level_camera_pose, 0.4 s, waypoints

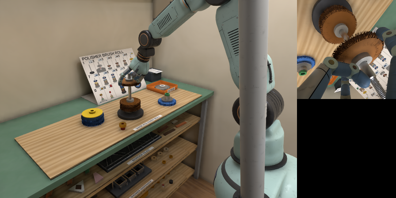R -74 347 993, -32 89 31, -65 -45 61, 91, tips 0 27 98, 58 29 150, -60 31 150. Base. Camera 535, 0 40 92, 100 0 0
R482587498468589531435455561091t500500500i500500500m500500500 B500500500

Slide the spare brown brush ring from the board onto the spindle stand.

R482604498468589531435455561076i487497501m515497502
